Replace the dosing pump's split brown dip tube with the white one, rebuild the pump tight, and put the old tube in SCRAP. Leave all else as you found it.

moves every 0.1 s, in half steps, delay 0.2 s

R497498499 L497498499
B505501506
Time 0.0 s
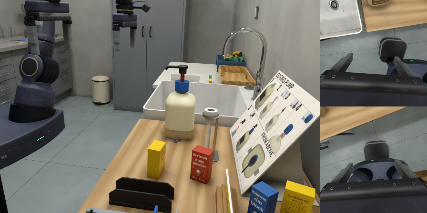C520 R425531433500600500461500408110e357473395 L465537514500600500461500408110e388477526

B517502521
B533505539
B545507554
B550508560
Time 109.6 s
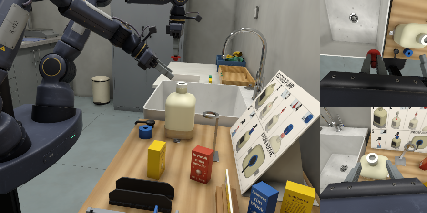C520 R509555485580560504505500400066e414486435 L517545537500600500483500402014e440485523

hold
hold
hold
R484496459500494500500
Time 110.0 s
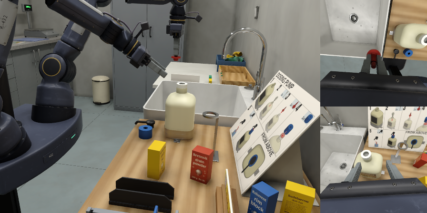C520 R505553479580560505506500400066e408481429 L517545537500600500483500402014e440485523

R469492420500490500500 L496496495
R461492399500488500500 L498496477
R461494401500488500500 L499498460
R464494402500490500500 L503500437
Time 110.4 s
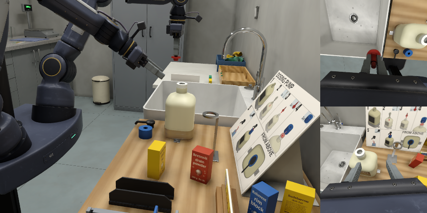C520 R501553469579560509511500401066e405478422 L517545537500600500483500402014e440485523

R461494401500490500500 L504500417
R460494404500490500500 L505500408
R461496406500490500500 L505500408
R463496407501490502500 L505500410
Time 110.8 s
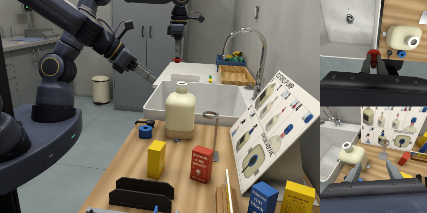C520 R494552449578560515519500402066e396473404 L518546523500600500483501402014e440484520

R463494405501490502500 L505500408
R462494403500488500500 L505500408
R463494407500488500500 L505502408
R471496426500492500500 L503520419
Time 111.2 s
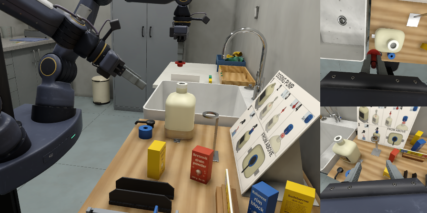C520 R486550430577560522527501404066e387474383 L520546504500600500483501402014e442484514

R480496448498494501500 L500540435
R488498475 L499548466
R494498491 L500542489
L500524500
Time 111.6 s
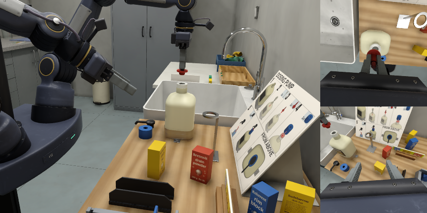C520 R481550415575560526533501405066e376479367 L521552488500600501483501402014e445485508

L498508501
hold
hold
hold
hold
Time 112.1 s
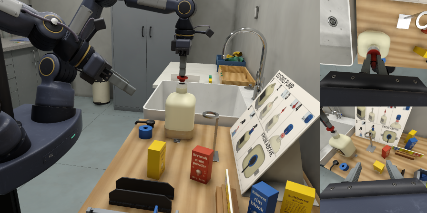C520 R481550415575561526533500405066e375479366 L521556488500600500483500402014e446485508

R498500501 L499498503
hold
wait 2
L498504501
L498508501
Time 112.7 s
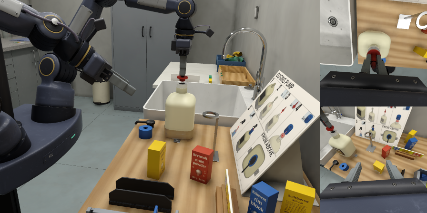C520 R481550415575561526533500405066e375479366 L521556488500600500483500402014e446485508

L498510501
L497508499
L497508499
L498508501
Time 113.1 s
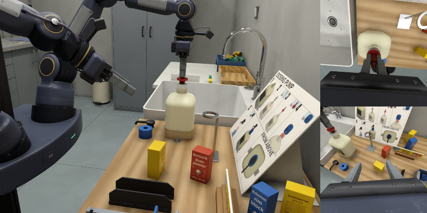C520 R481550415575561526533500405066e375479366 L521558488500600500483500402014e446486508

L498508501
L498506501
L497506499
L498506501
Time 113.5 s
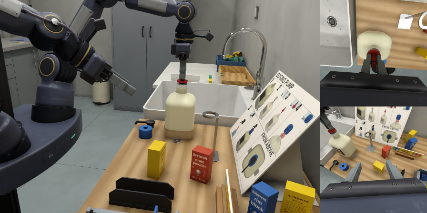C520 R481550415575561526533500405066e375479366 L521560488500600500483500402014e447486508

L498506501
L498504501
L497504499
hold
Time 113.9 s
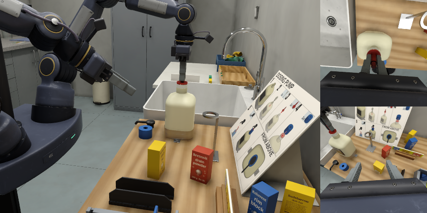C520 R481550415575561526533500405066e375479366 L521561488500600500483500402014e447486508

L498504501
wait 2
L498504501500500500540
L498504501500500500540
L497504499500500500540
L497504499500500500540
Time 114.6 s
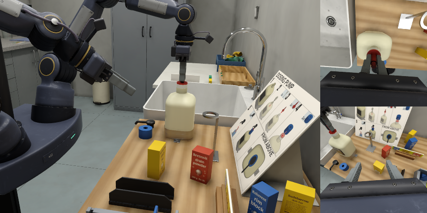C520 R481550415575561526533500405066e375479366 L521562488500600500483500402014e447486508

L498500501500500500540
L498496501500500500532
hold
hold
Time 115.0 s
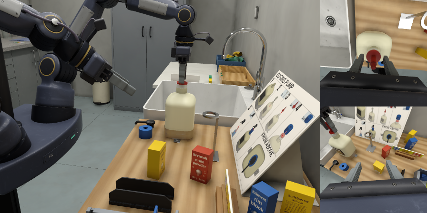C520 R481550415575561526533500405066e375479366 L521562488500600500483500402054e447486508

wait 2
L498490501
L498472501
L497448499
L495428498
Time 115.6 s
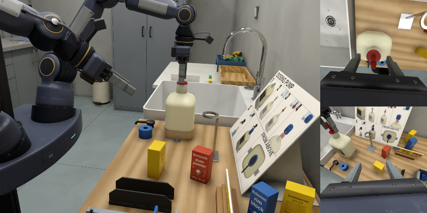C520 R481550415575561526533500405066e375479366 L521562488500600500483500402068e447486508

L495434498
L497462499
hold
hold
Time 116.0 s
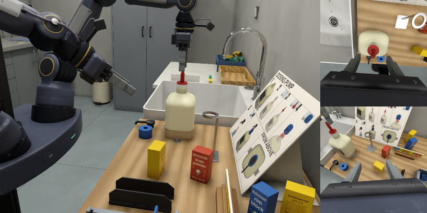C520 R481550415575561526533500405066e375479366 L521549488500600500483500402068e445485508

hold
hold
L468488491
L439480481
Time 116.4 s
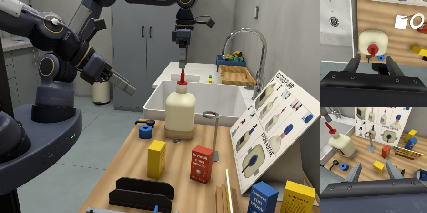C520 R481550415575561526533500405066e375479366 L521548488500600500483500402068e445485508

R496498501 L417482475
L415494475
L414502473500500500500
L415506475
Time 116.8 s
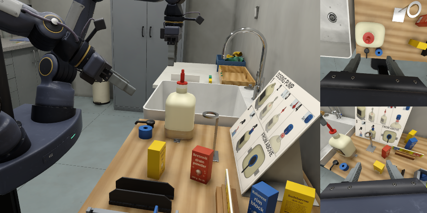C520 R481550415575561526533500405066e375479366 L511546484500600500483500402068e437481510

L418516476
L430530480
L456554487
L481574495
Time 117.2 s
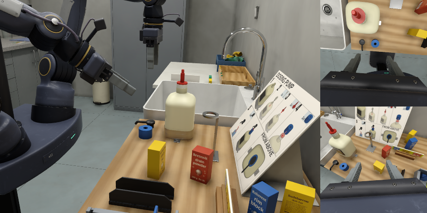C520 R481550415575561526533500405066e375479367 L492548479501600500483500402068e425477515

L496586500
L498588501
L498588501
L497588499
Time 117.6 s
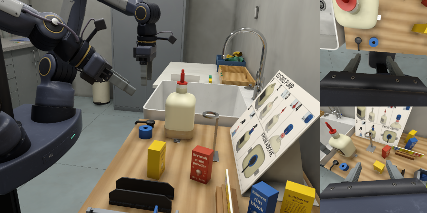C520 R481550415575561526533500405066e375479367 L488564477500600500483500402068e425477515

L497586499
L497586499
L497584499
L498584501
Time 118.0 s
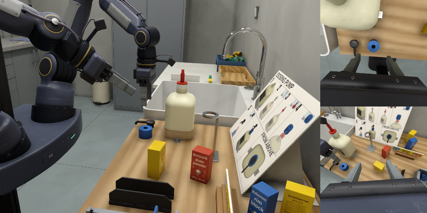C520 R481550415575561526533500405066e375479367 L488583477500600500483500402068e433479511

L499586503
L499586503
L498572501
L498552501
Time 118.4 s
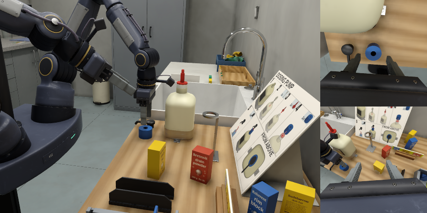C520 R481550415575561526533500405066e375479367 L488601477500600500483500402068e443483506

L498532501
L498520501
L498512501
L498506501
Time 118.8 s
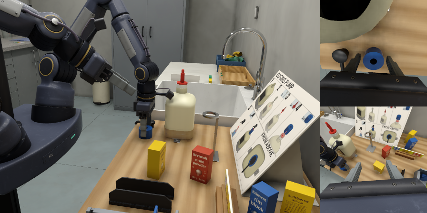C520 R481550415575561526533500405066e375479367 L488611477500600500483500402068e451488502

hold
L498500501
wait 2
L496498501
L496498501500500500460
L496498501500500500460
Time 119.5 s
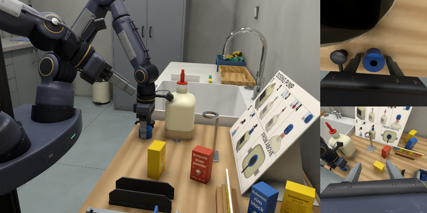C520 R481550415575561526533500405066e375479367 L488613477500600500483500402068e452489501

L498500501500500500460
hold
L498498501500500500460
L498498501500500500490
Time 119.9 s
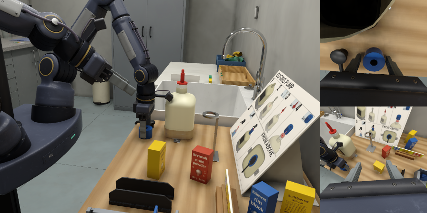C520 R481550415575561526533500405066e375479367 L488613477500600500483500402057e452489501

L497498499500500500490
L497500499500500500490
hold
hold
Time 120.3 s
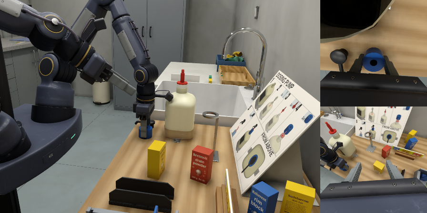C520 R481550415575561526533500405066e375479367 L488613477500600500483500402050e452489501

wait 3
L498492501
L498484501
L498476501
L500466500
L500442500
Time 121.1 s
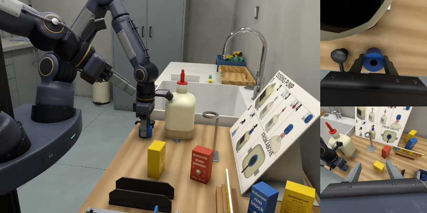C520 R481550415575561526533500405066e375479367 L488612477500600500483500402050e451488502

L498420501500498500500
L498412501500490500500
L499416498500480500500
L500432500500472500500
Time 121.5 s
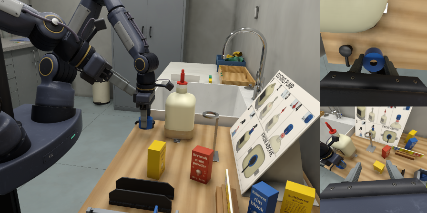C520 R481550415575561526533500405066e375479367 L488601477500600500483500401050e444484506

L498446501500466500500
L498454501500462500500
L498454501500460500500
L498452501500460500500
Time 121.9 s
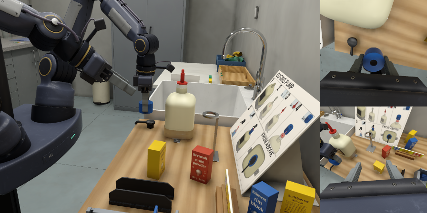C520 R481550415575561526533500405066e375479367 L488586477500600500502500400050e434479509

L498450501500460500500
L500452500500462500500
L500452500500462500500
L498452501500462500500
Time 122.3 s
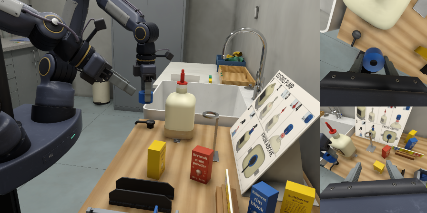C520 R481550415575561526533500405066e375479367 L488576477500600500530500405050e429478511

L497452499500462500500
L497454499500462500500
L499452498500462500500
L498452501500462500500
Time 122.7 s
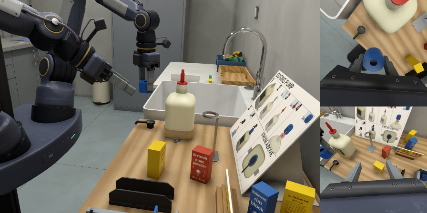C520 R481550415575561526533500405066e375479367 L488566477501600500555500417050e425476512

L498454501500462500500
L498452501500460500500
L498454501500462500500
L501458502500462500500
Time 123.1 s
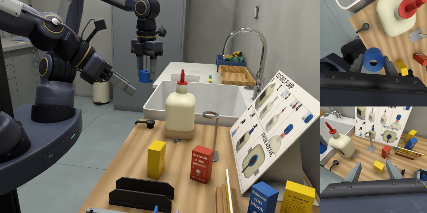C520 R481550415575561526533500405066e375479367 L488557477500600500576500435050e422476513

L506466504500462500500
L515476505500462500500
L521484509500462500500
L523490508500462500500
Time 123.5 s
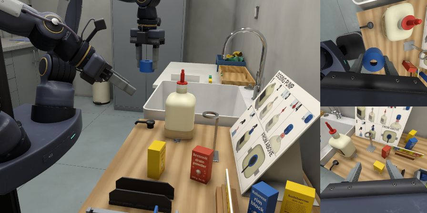C520 R481550415575561526533500405066e375479367 L489548477500600500591500459050e421476513

L521490509500460500500
L523490508502460499500
L523490510502460499500
L523490508500462500500
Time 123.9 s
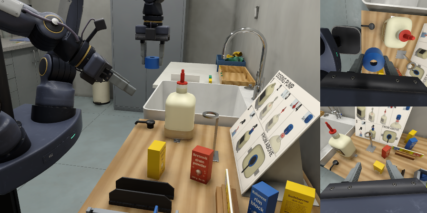C520 R481550415575561526533500405066e375479367 L494545479500600500599500486050e423476511

L523490510499462498500
L527492509499462498500
L530494510499462498500
L530498512500462500500
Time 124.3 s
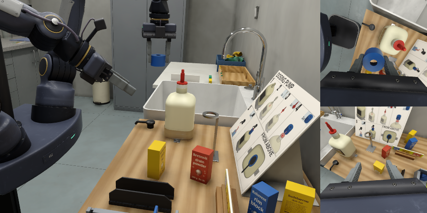C520 R481550415575561526533500405066e375479367 L499544481500600501599500514050e426476508

L534498515500460500500
L536498514500462500500
L535498512499462498500
L535500512499462498500
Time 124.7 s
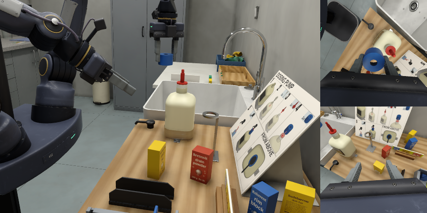C520 R481550415575561526533500405066e375479367 L506543483500600500591500541050e431477504

L532500511500462500500
L532498511500462500500
L533498513502460499500
L530500512501462497500
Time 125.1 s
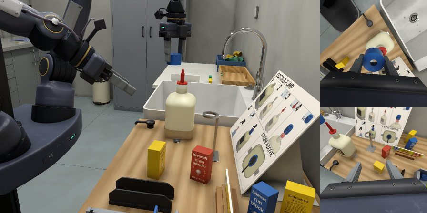C520 R481550415575561526533500405066e375479367 L514543486500600500576500564050e437480500

L525504509499462498500
L516506507500468500500
L506508504500478500500
L500504500500490500500
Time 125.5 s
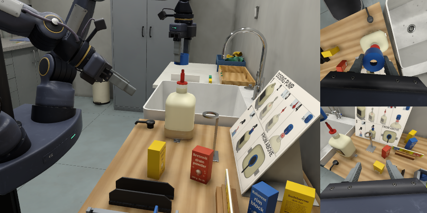C520 R481550415575561526533500405066e375479366 L520543488500600500556499583050e442482497

hold
hold
hold
L498506501
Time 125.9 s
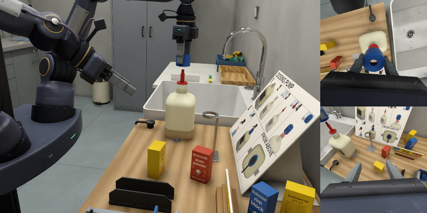C520 R481550415575561526533500405066e375479366 L521545488500600501547500588050e443483496

L497516499
L499522498
L500526500
L498528501
L498528501
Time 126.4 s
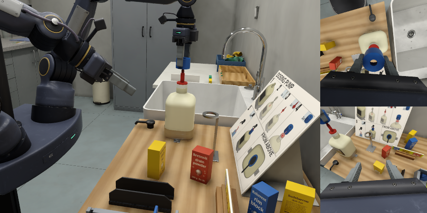C520 R481550415575561526533500405066e375479366 L521548488500600501547500588050e444483496

L498524501
L498522501
L498520501
L498518501
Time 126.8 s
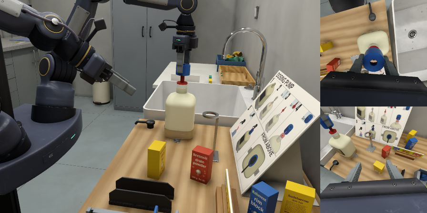C520 R481550415575561526533500405066e375479366 L522554488500600501547500588050e444484496

L496516501
L498512501
L498506501
hold
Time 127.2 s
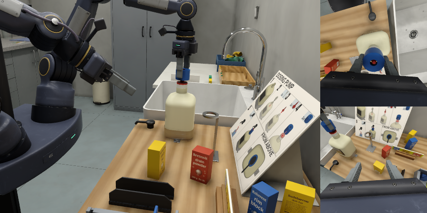C520 R481550415575561526533500405066e375479366 L521558488500600501547500588050e445484495

hold
hold
L499502503
L499506503
L498510501
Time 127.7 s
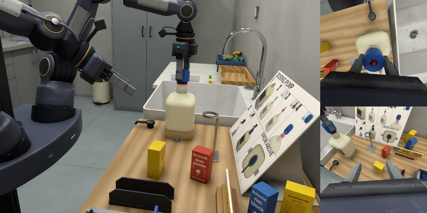C520 R481550415575561526533500405066e375479366 L521559488500600501547500588050e445484495

L496510501
L496510501
L498510501
L498510501
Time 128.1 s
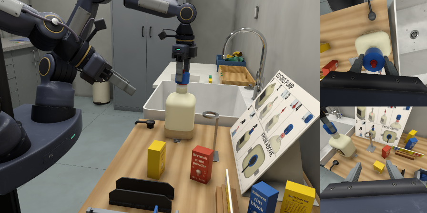C520 R481550415575561526533500405066e375479366 L521561488500600501547500588050e445484495

L498512501
L498516501
L498520501
L498512501
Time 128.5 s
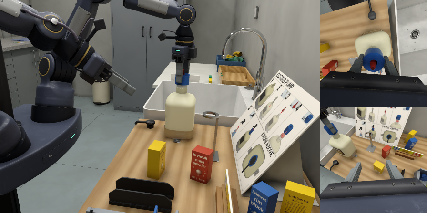C520 R481550415575561526533500405066e375479367 L521563488500600500547500588050e446484496

L496506500
L497506499
L499506503
L499504503
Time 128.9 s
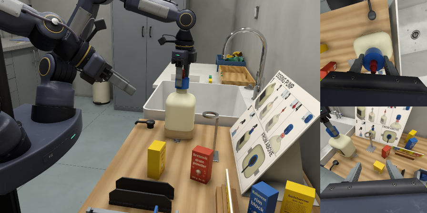C520 R481550415575561526533500405066e375479366 L521566488500600501547499588050e446485495

L499506503
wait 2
L499504503500514500500
L499504503500530500500
L498504501500538500500
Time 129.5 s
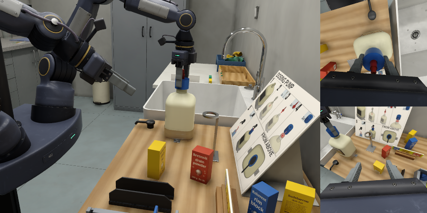C520 R481550415575561526533500405066e375479367 L521566488500600501547499588050e447485495

L498504501500540500500
L498504501498542501500
L496504501498542501500
L496504501500542500500
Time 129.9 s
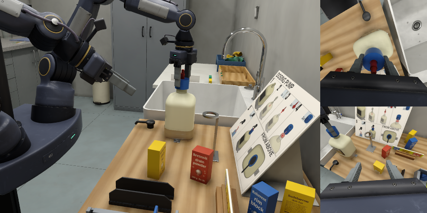C520 R481550415575561526533500405066e375479367 L521566488500600501566499575050e447485496

L496504501500540500500
L498504501498540501500
L498504501500540500500
L498504501500540500500
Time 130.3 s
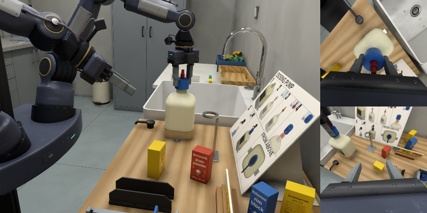C520 R481550415575561526533500405066e375479367 L521566488500600501585499553050e447485498

L498504501498540501500
L498504501500540500500
L498502501500542500500
L498504501500540500500
